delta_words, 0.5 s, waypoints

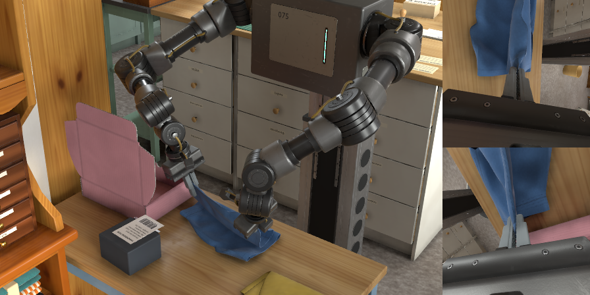R -78 1039 1666, 31 95 2, -76 26 -59, 3. L 86 1013 1451, 4 78 62, 70 -47 54, 3. Base. Camera 1109, 0 47 88, 100 0 0

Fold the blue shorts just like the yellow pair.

R left 4 down 8 near 5 tipaway 2 tipright 1 close 3 L left 6 down 16 near 7 tipaway 2 tipright 1 close 3 B500500500
